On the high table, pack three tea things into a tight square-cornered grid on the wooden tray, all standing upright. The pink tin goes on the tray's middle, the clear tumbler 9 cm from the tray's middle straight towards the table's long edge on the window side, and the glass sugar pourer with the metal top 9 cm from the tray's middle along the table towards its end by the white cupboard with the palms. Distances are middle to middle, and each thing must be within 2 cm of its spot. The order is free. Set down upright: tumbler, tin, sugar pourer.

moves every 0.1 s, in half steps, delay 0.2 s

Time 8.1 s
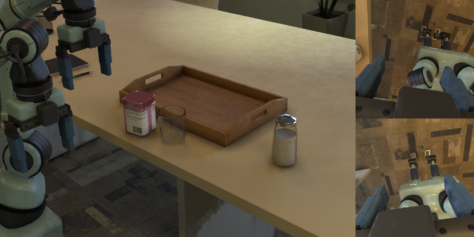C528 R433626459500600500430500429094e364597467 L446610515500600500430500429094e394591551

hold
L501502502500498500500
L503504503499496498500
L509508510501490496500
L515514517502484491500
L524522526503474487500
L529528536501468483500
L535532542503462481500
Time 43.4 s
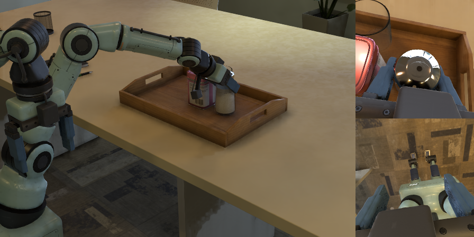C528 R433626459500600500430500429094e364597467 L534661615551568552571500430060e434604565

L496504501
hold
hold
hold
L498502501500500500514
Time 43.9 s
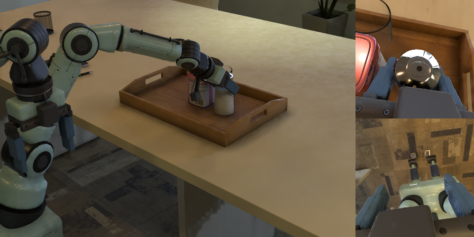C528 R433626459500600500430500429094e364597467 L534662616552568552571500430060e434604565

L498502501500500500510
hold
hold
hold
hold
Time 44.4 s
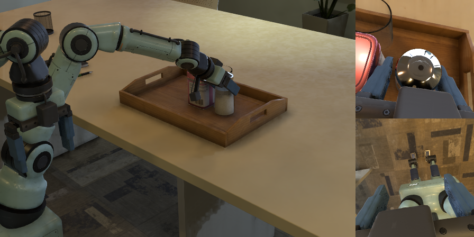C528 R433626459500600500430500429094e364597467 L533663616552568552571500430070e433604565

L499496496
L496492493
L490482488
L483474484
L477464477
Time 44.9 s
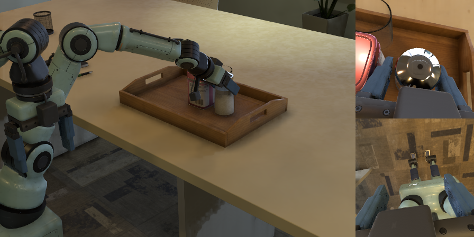C528 R433626459500600500430500429094e364597467 L533662615552568552571500430070e433604564

L472454473
L468448467
L465442466
L467442466
L469444469
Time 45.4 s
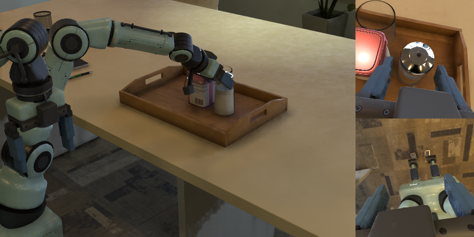C528 R433626459500600500430500429094e364597467 L528654610552568552571500430070e429600558

L476454474
L482466482
L490480488
hold
hold
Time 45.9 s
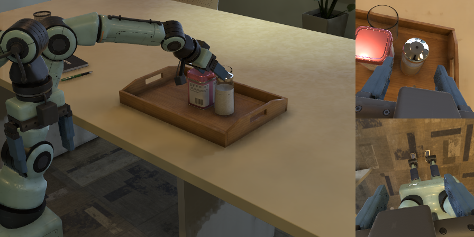C528 R433626459500600500430500429094e364597467 L523645605552568552571500430070e423596549

hold
hold
L494494493499500502524
L487488485497502505500
L474474468494504508500
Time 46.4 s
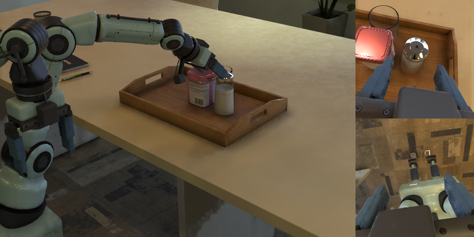C528 R433626459500600500430500429094e364597467 L523644605552568552571500430073e423596548

L462464453490506509500
L450454441487506512500
L444450435485508515500
L444448433485508515500
L445452437487508514500
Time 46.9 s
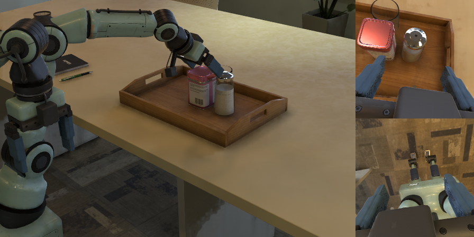C528 R433626459500600500430500429094e364597467 L516638597549573547569500428094e418594544

L453458445489506512500
L460466453491504511500e477496477
L472476466494504508500
L481484478495502505500
L490490488
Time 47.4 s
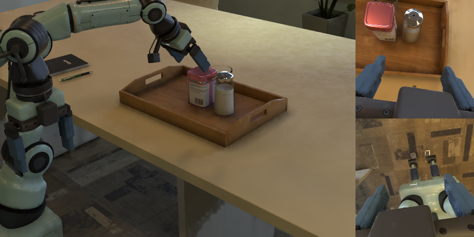C528 R433626459500600500430500429094e364597467 L507630586545581539566500425094e411592539

hold
hold
hold
hold
hold
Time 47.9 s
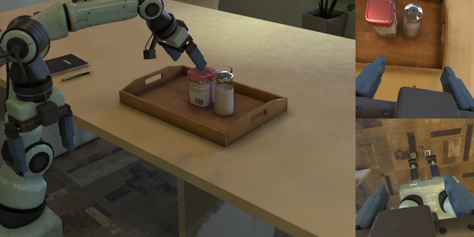C528 R433626459500600500430500429094e364597467 L505628584543582538565500424094e410592537

hold
hold
hold
hold
hold
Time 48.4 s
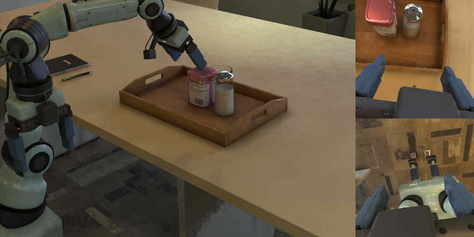C528 R433626459500600500430500429094e364597467 L505628584543582538565500424094e410592537

hold
hold
hold
hold
hold
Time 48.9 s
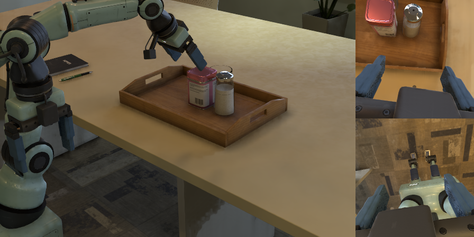C528 R433626459500600500430500429094e364597467 L505628584543582538565500424094e410592537

hold
hold
hold
hold
hold
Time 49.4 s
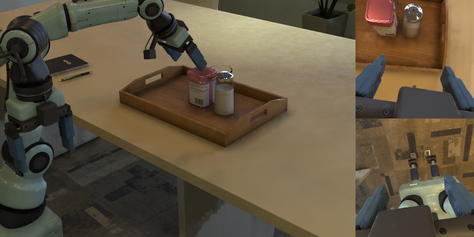C528 R433626459500600500430500429094e364597467 L505628584543582538565500424094e410592537

done
